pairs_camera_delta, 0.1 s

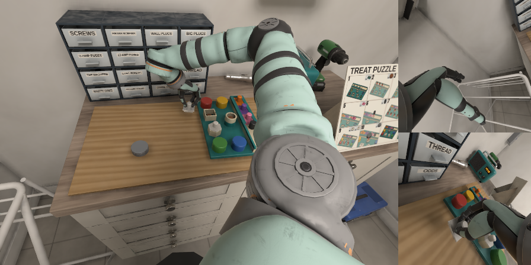R -39 -107 676, -8 69 72, 91 -24 33, 10, tips 13 28 104, 20 49 104, 5 52 105. L -476 37 83, -8 70 71, 78 49 -39, 81, tips 13 10 103, 18 -89 104, 3 -90 105. Base. Head -52 42. Camera 490, 8 -69 -71

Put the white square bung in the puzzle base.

R: position x=+38 y=-4 z=-8 rotation rx=-0.4 ry=-1.6 rz=-2.0 grip=-10 thumb thumb_x=+1 thumb_y=+13 thumb_z=-4 index index_x=-1 index_y=-4 index_z=-1 middle middle_x=+0 middle_y=-7 middle_z=-3 | L: position x=+0 y=+0 z=+0 rotation rx=+0.1 ry=+0.0 rz=+0.0 | base forward=+0 left=+0 turn_left=+0.0 | head pan=+0.1 tilt=+0.0
